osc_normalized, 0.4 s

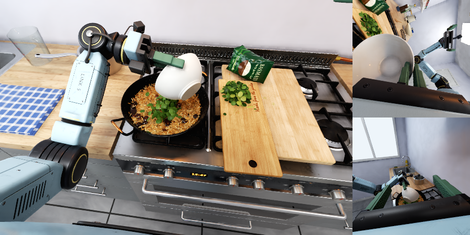R 436 -190 447, 34 94 -7, 93 -33 17, 110. L 469 50 252, -10 -98 -16, -50 -9 86, 11. Camera 97 10 509, 63 8 -78, 12 -99 0

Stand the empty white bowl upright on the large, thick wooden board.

[0.000, 0.000, 0.000, 0.000, 0.000, 0.000, -1.00, -0.138, -0.416, -0.059, 0.182, -0.372, -0.164, 1.00]
